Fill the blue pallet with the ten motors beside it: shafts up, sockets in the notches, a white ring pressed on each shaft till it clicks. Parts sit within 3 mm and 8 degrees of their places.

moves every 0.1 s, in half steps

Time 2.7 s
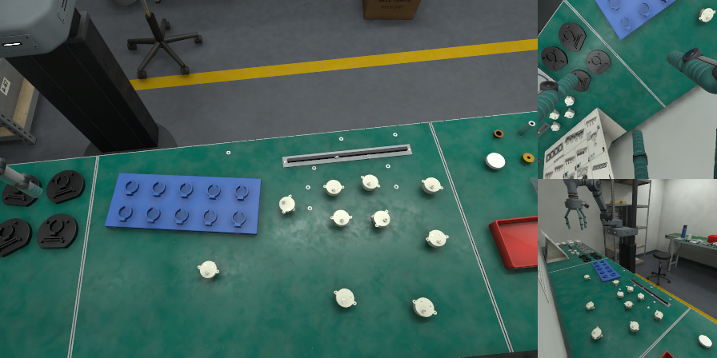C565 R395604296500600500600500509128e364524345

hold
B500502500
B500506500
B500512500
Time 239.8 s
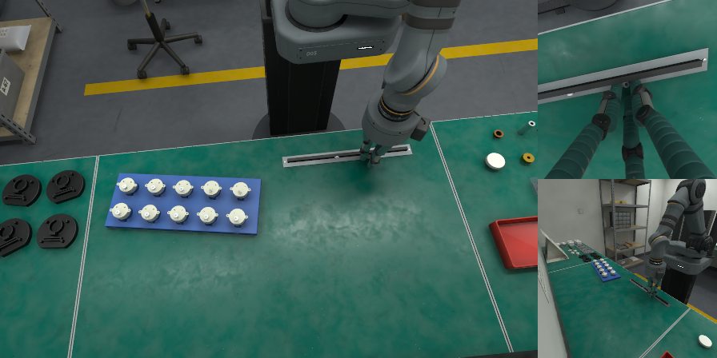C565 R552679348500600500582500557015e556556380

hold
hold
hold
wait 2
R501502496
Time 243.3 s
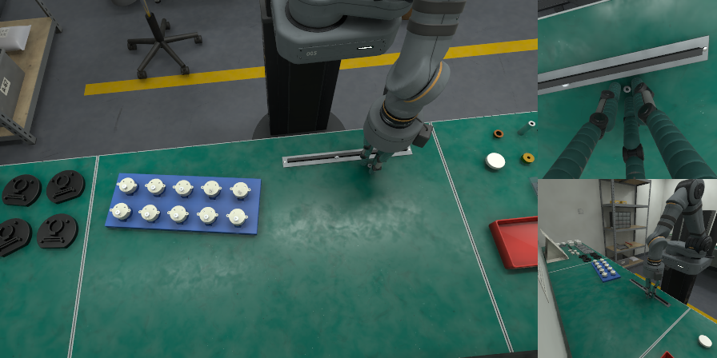C565 R553679344500600500582500557020e556557378

hold
R500504500
R500506500500500500491
hold
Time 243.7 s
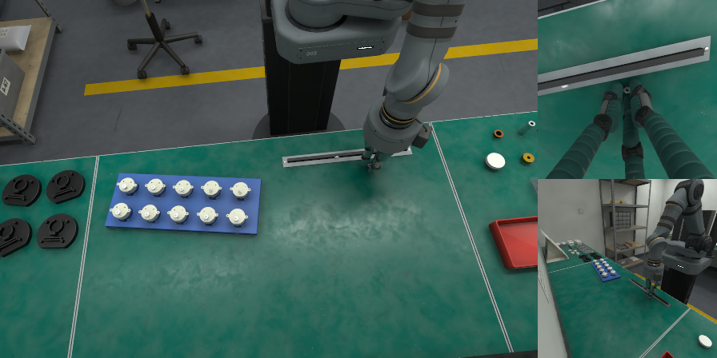C565 R553679344500600500582500557010e556557377

hold
hold
hold
hold
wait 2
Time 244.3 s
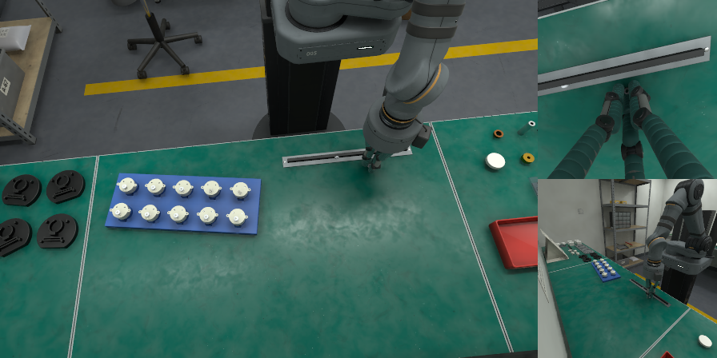C565 R553679344500600500582500557009e556557377

R500494500
R499484501
R499464501
R497448500
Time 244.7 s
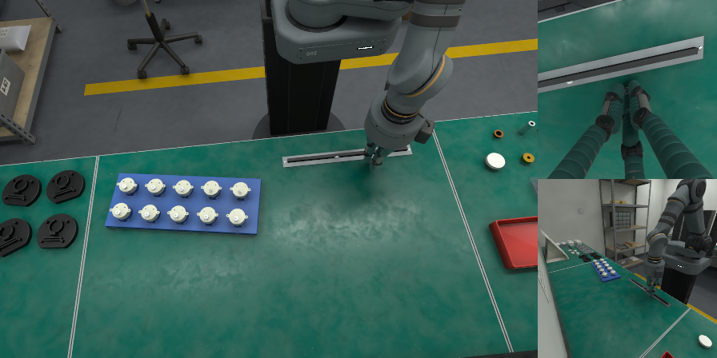C565 R552676344500600500582500557009e556555380

R483436495
R464436492
R437454487
R414478483
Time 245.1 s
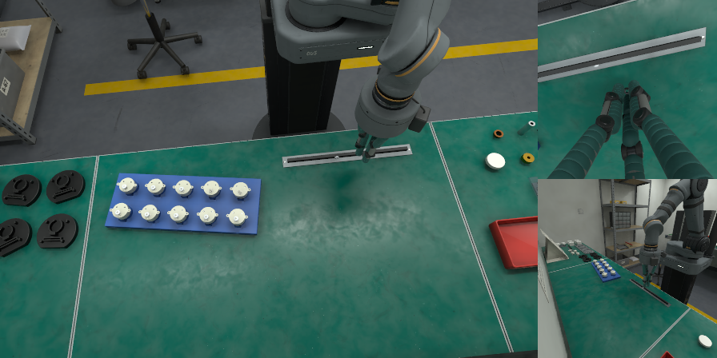C565 R543663342500600499582501557009e553549386

R400492481
R400498481
R401502482
R401504479
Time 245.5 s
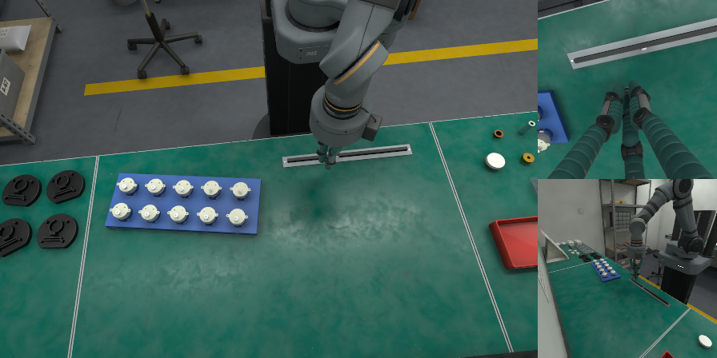C565 R522662338500600500582500557009e542550380

R401502479
R402500481e447518475
R401498482
R403498483
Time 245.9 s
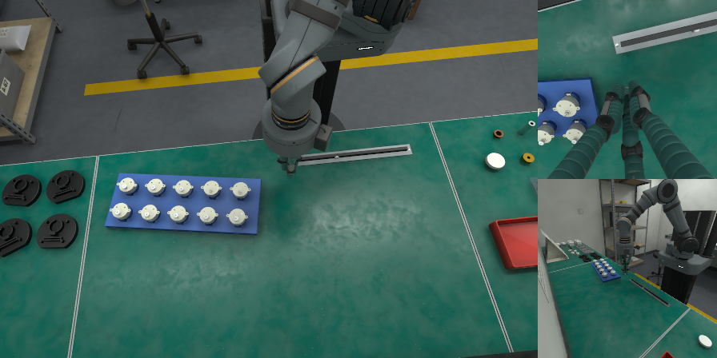C565 R500662334500600500582500557009e530554373

R401498482
R402500481
R402498481
R401498479
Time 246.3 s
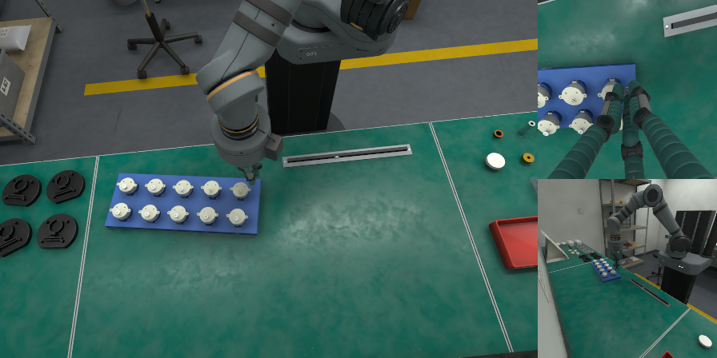C565 R482662330500600500582500557009e516557367

R404498476
R411500477
R424506483
R441512488
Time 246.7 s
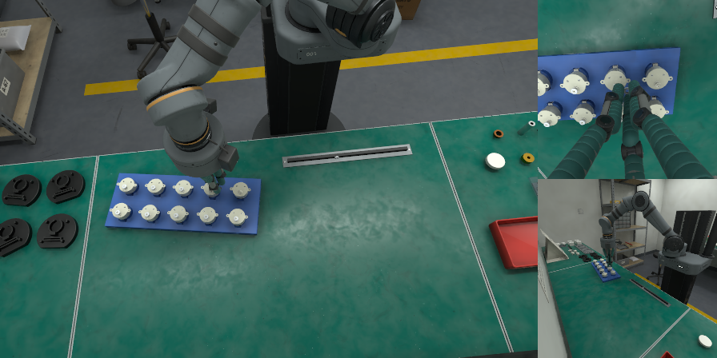C565 R461663325500600500582499557009e502562361

R467516492
R487516497
R499510499
R500502500
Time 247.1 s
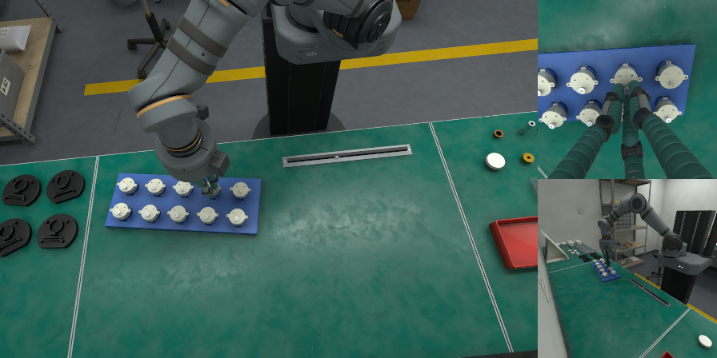C565 R459665324500600500582500557009e498565359

hold
hold
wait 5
R500504503
R499506504
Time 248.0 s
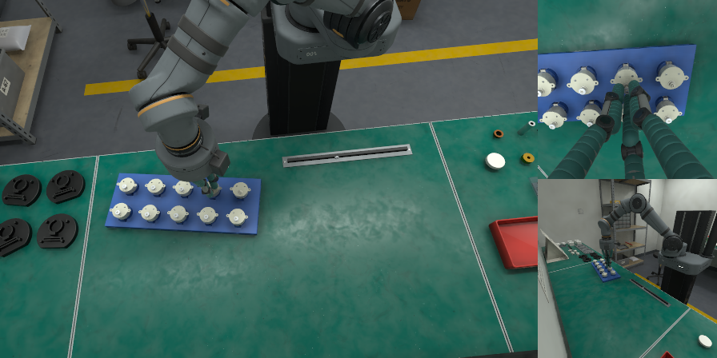C565 R459666325500600500582500557009e498565360

R499506504
R500506503
R500506500
R500504500
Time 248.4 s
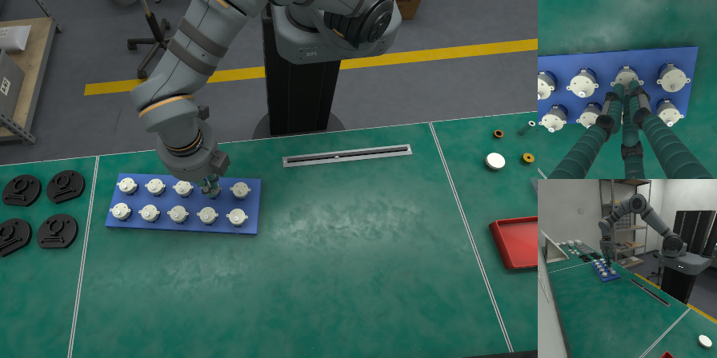C565 R458667325500600500582500557009e498565360

hold
hold
hold
hold
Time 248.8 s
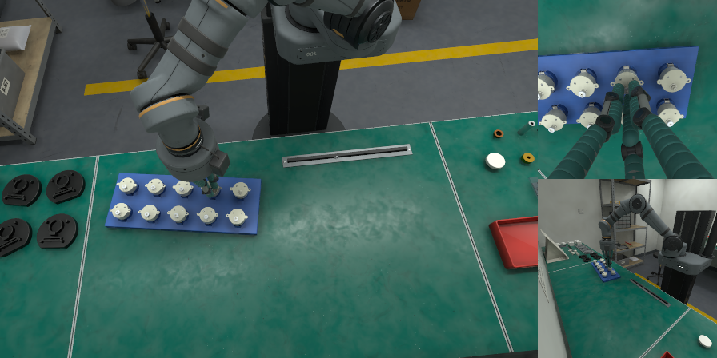C565 R458667325500600500582500557009e498565360

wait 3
R500504500
R500506500
R499508501
R499512501
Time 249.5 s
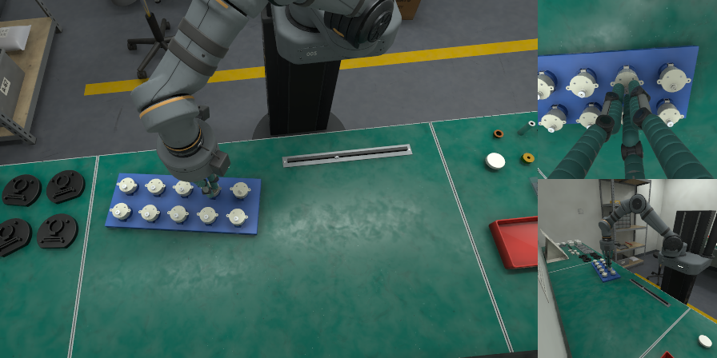C565 R458667325500600499582501557009e498565359

hold
hold
R500506503
R500500503
R500498503
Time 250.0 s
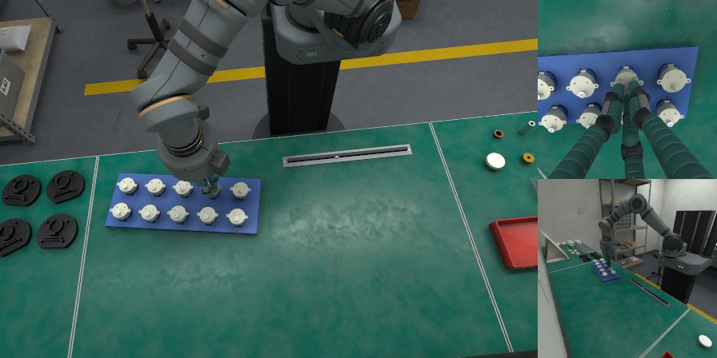C565 R458667325500600499582500557009e498565360

R499496501
R500496500
hold
hold
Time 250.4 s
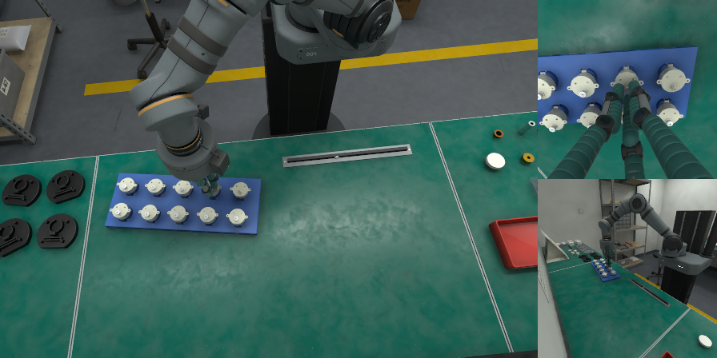C565 R458666326500600500582500557009e498565360

hold
hold
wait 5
R499504501
R499506501
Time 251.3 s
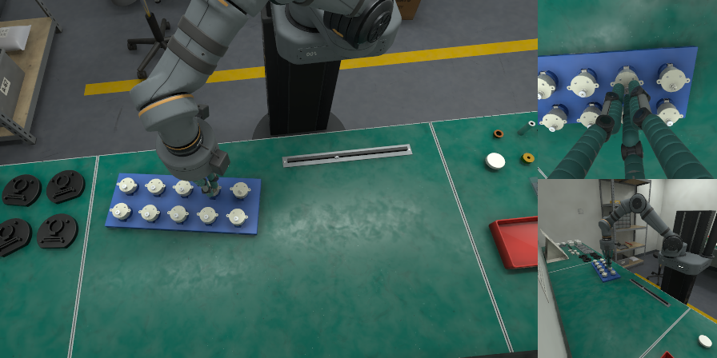C565 R458666325500600500582500557009e498565360

hold
hold
R500504503500500500510
hold
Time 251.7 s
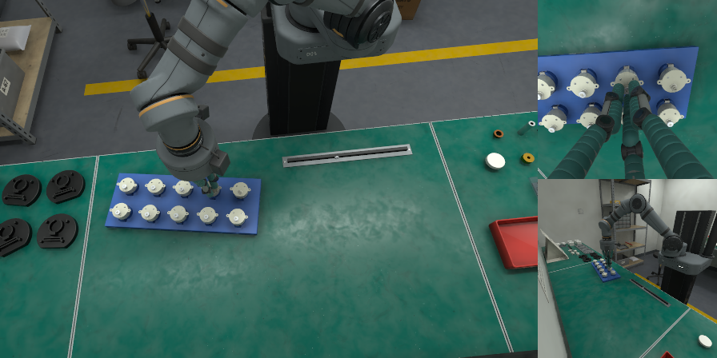C565 R458667325500600499582501557009e498565360

hold
R499500499
hold
hold
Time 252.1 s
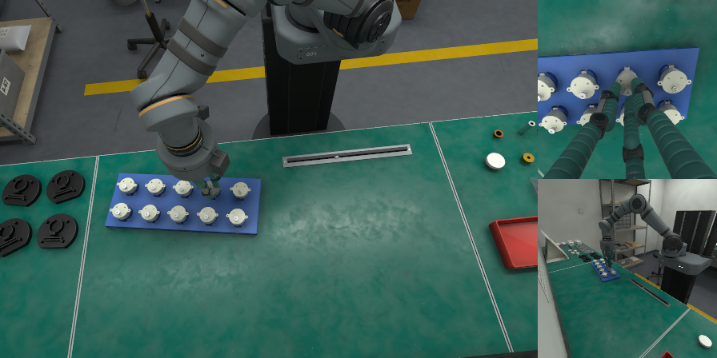C565 R458667326500600500582500557019e498565360

hold
R500492500
R504484501
R520480507e523492510
R541480514
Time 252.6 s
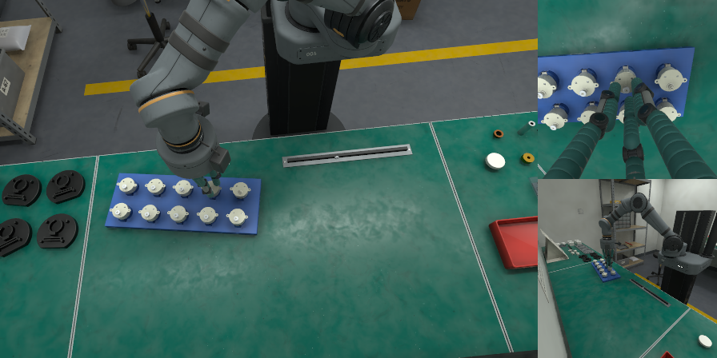C565 R460664326500600499582500557019e500564361

R564488524
R580498533
R592500538
R595498541
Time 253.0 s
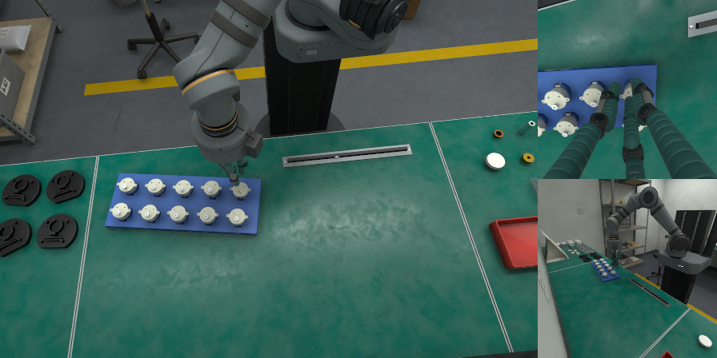C565 R476663333500600499582501557019e513558368

R595498541
R595500541
R593502540
R593502540
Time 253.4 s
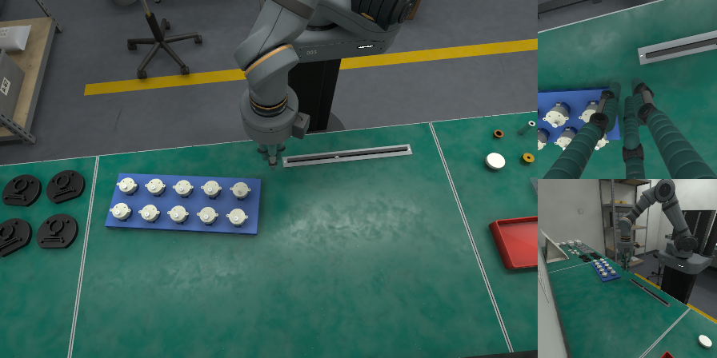C565 R496663341499600499582501557019e527552377

R594502538
R594502538
R596502539
R593504540e555492543
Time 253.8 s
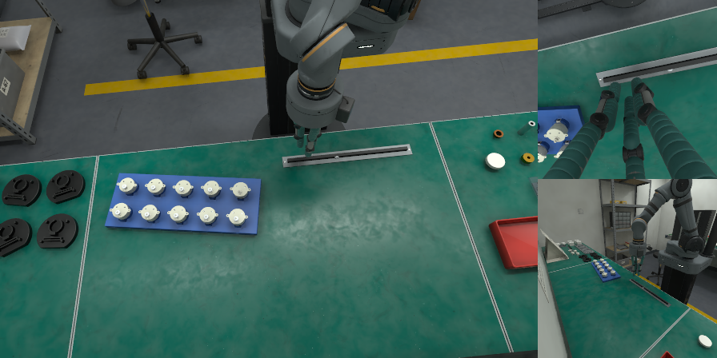C565 R516663350499600499582501557019e540548386

R587514537
R576528532
R547544520
R516552506
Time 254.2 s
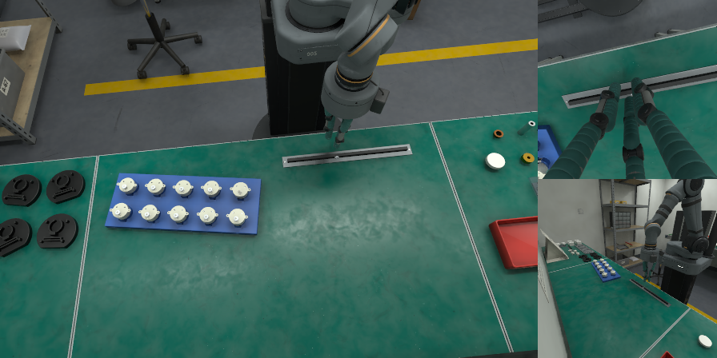C565 R532669357499600499582501557019e547548390

R501542499
R499526499501500499500
R501510501
R500502500
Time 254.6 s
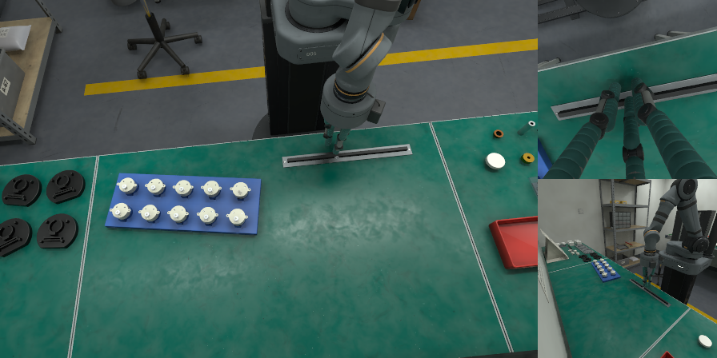C565 R532675357500600500582500557019e545551384

hold
hold
R500500500
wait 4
R501504499
R503506500
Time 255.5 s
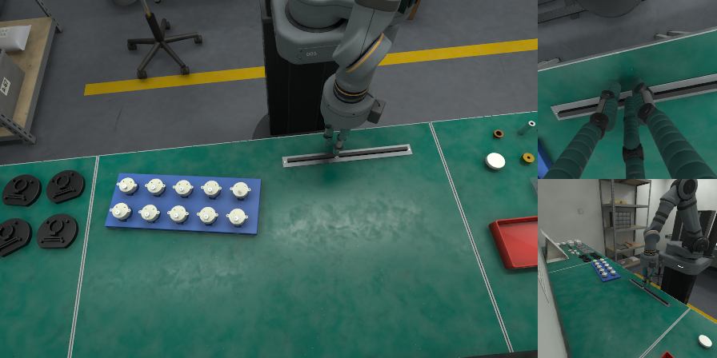C565 R532676357500600500582500557019e544551384

R503506500
R501504499
hold
R501502496
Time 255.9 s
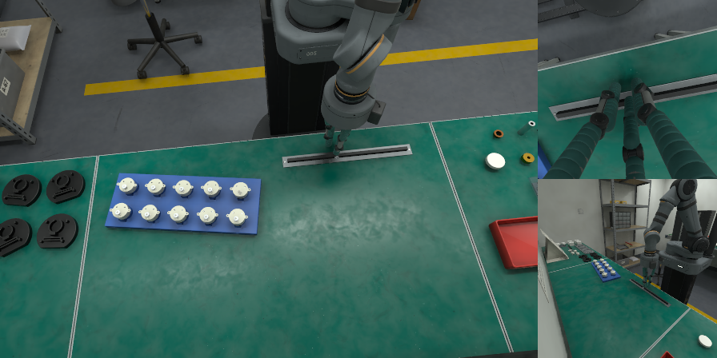C565 R532676356500600500582500557019e544552384

hold
R501502496
hold
R501502496
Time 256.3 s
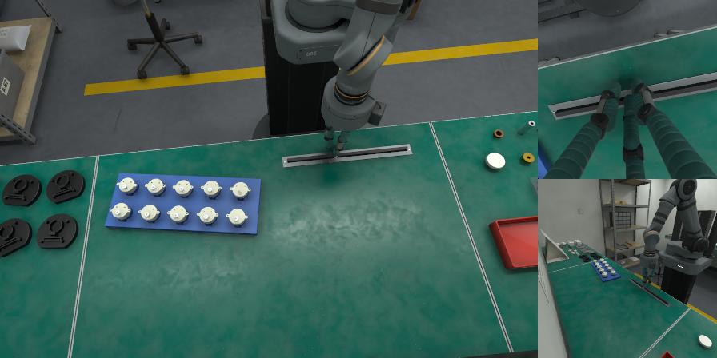C565 R532676356500600500582500557018e544552383

R501502496
R501502496
hold
hold
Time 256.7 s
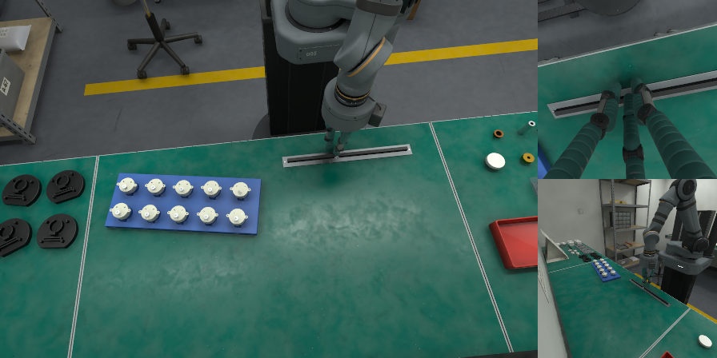C565 R532676355500600500582500557018e545552383

hold
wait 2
R501500499
hold
hold
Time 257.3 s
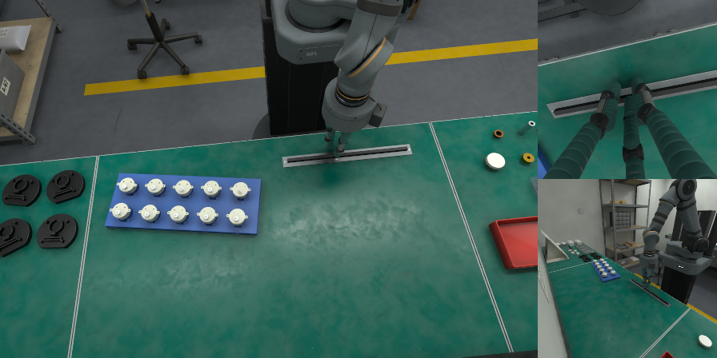C565 R532676355500600500582500557019e545552383

hold
hold
hold
R500498497
